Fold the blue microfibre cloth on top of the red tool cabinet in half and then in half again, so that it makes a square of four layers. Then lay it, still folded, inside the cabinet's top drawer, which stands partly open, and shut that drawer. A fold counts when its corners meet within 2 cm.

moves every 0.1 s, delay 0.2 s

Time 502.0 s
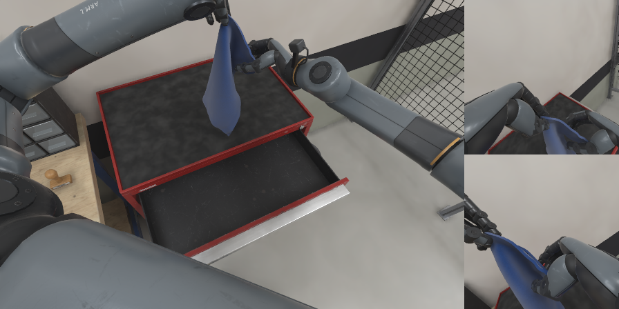C558 R505599378410539516516497599025t517526623i525568625m506567625r486567621e595579274 L495570376528595514515510402000t516463624i524447626m506448624r487452621e408566314

hold
hold
hold
hold
hold
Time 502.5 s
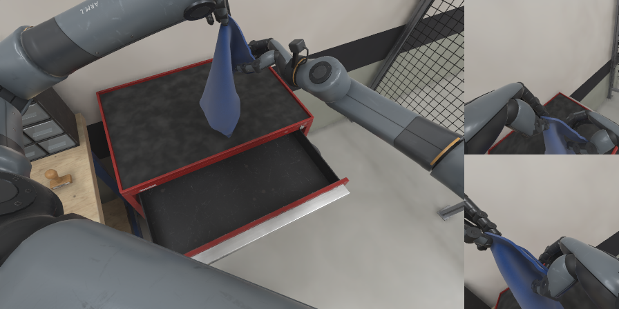C558 R505599378410539516516497599025t517526623i525567625m506567625r486567621e595579274 L495570376528595514515510402000t516463624i524447626m506448624r487452621e408566314

hold
hold
hold
hold
hold
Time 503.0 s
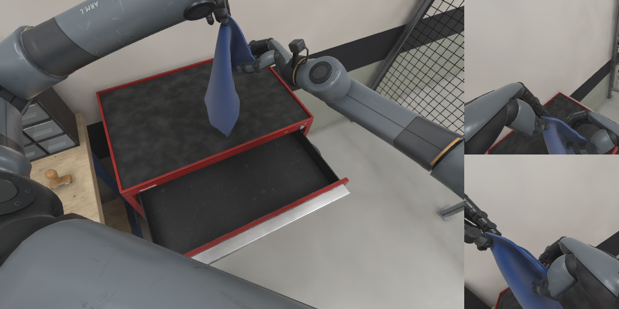C558 R505599378410539516516497599025t517526623i525567625m506567625r486567621e595579274 L495570376528595514515510402000t516463624i524447626m506448624r487452621e408566314

hold
hold
hold
hold
hold
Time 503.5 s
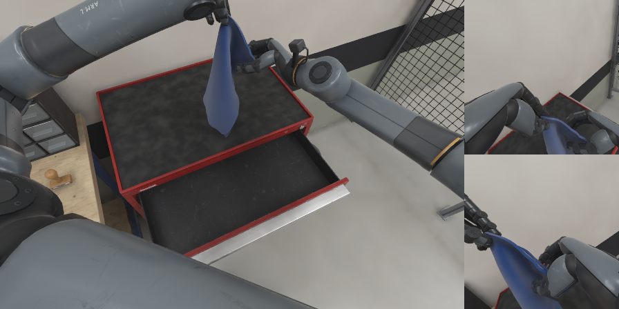C558 R505599378410539516516497599025t517526623i525567625m506567625r486567621e595579274 L495570376528595514515510402000t516463624i524447626m506448624r487452621e408566314

hold
hold
hold
hold
hold
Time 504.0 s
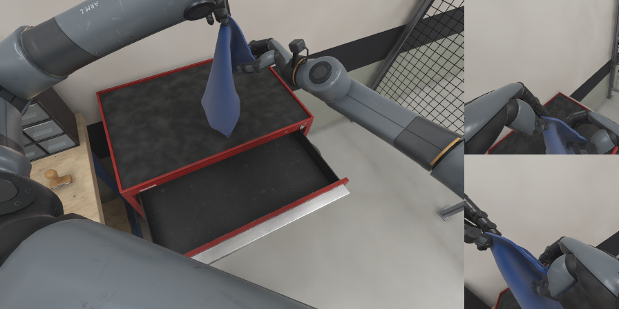C558 R505599378410539516516497599025t517526623i525567625m506567625r486567621e595579274 L495570376528595514515510402000t516463624i524447626m506448624r487452621e408566314

hold
hold
L500499499501505500500
L500499500501510501500
L500500500500512501500
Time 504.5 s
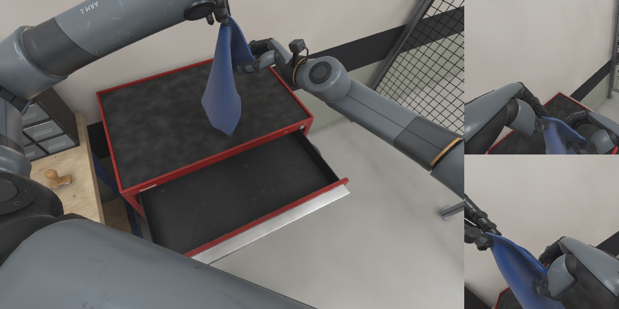C558 R505599378410539516516497599025t517526623i525567625m506567625r486567621e595579274 L495570376528595514515510402000t516463624i524447626m506448624r487452621e408566314

L500500500500512501500
L500500500500512501500e493496495
L500499501501512502500
L501499501501512501500
L501500500500512501500
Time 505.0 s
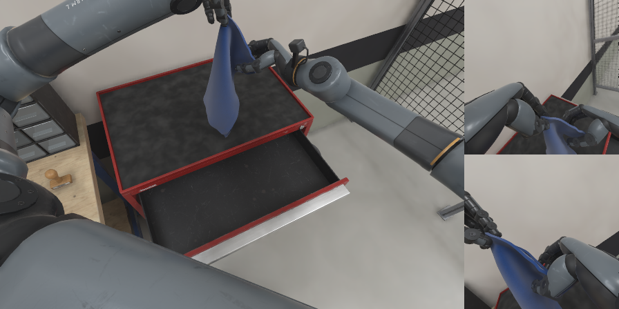C558 R505600378410539516516497599025t517526623i525567625m506567625r486567621e595579274 L495570376528596509494511401000t517463624i524446626m506448624r487452621e405566311

L500500500500512501500
L500499500500512501500
L500499500500512501500
L500499501501512501500
L501500500501512502500
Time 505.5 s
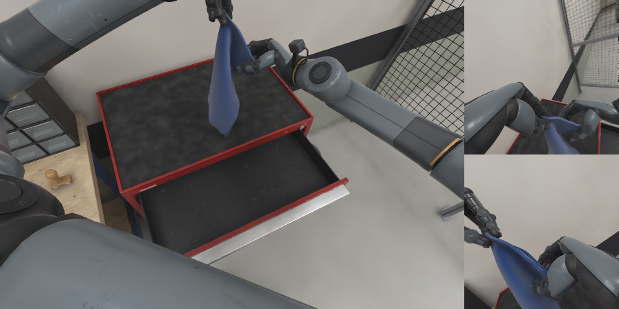C558 R505600378409539516516497599025t517526623i525567625m506567625r486567621e595579274 L495570376527596503471511405000t517463624i524446626m506449624r487452621e403565310

L501500500500512502500
L501500500500512501500
L500499500500511501500
L500499500500507501500
hold
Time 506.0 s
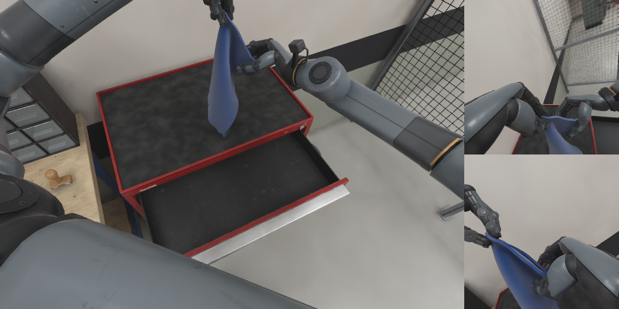C558 R505600378409539516516497599025t517526623i525567625m506567625r486567621e595579274 L495570376524597498450511414000t517463624i524446626m506449624r487452621e403565310

L500500500
hold
hold
hold
hold
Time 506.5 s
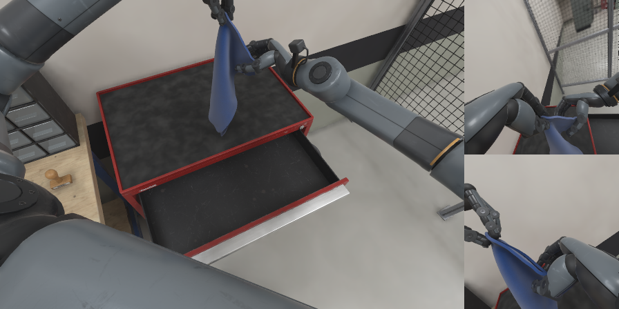C558 R505600378410539516516497599025t517526623i525567625m506567625r486567621e595579274 L495570376523597497445510417000t517463624i524446626m506449624r487452621e403565310

hold
hold
hold
hold
hold
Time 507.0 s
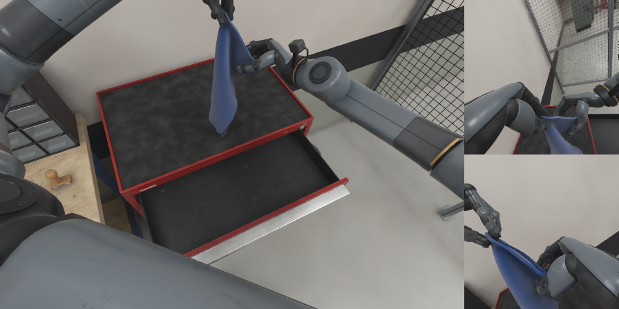C558 R505600378410539516516497599025t517526623i525567625m506567625r486567621e595579274 L495570376523597497445510417000t517463624i524446626m506449624r487452621e403565310

hold
hold
hold
hold
hold
